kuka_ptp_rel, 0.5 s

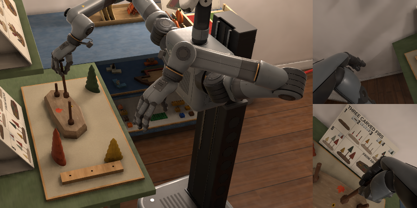R joints 91 110 -91 117 -94 51 -145, 511 -320 230, 0 0 -100, 100 -5 0, 1, tips 17 39 123, 24 56 125, 6 56 124, -14 43 56. L joints 67 130 -29 140 109 -76 59, 416 314 417, 0 0 -100, -96 -28 0, 96, tips 17 13 122, 29 -106 123, 6 -107 125, -18 -107 121. Torso joints 626. Camera 964 1304 1297, -40 -70 -59, -89 46 5

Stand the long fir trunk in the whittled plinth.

R: PTP_REL {A1 -1.32, A2 -0.45, A3 -0.63, A4 0.31, A5 -1.61, A6 -1.67, A7 1.20}
R: GRIP(0.0)
L: PTP_REL {A1 -0.06, A2 -0.09, A3 0.02, A4 -0.04, A5 -0.06, A6 -0.03, A7 0.03}
